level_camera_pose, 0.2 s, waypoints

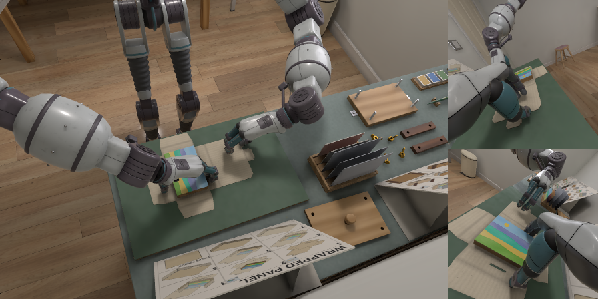R -38 909 410, 3 100 0, 93 -3 36, 119, tips 22 -13 150, 30 130 153, 6 130 154. L 111 899 544, -37 93 -3, 83 34 44, 32, tips 21 -31 153, 30 -83 155, 6 -84 154. Base. Camera 940, 7 86 50, 100 -8 0
R491727352503600500593497536119t500500500i500500500m500500500 L528725386463593497583534544032t500500500i500500500m500500500 B500500500

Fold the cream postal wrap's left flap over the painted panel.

R490731352500600500593500536108t501504501i500499500m498500501 L526724385463593497582534546020t500501500i500499500m500501500 B500499500
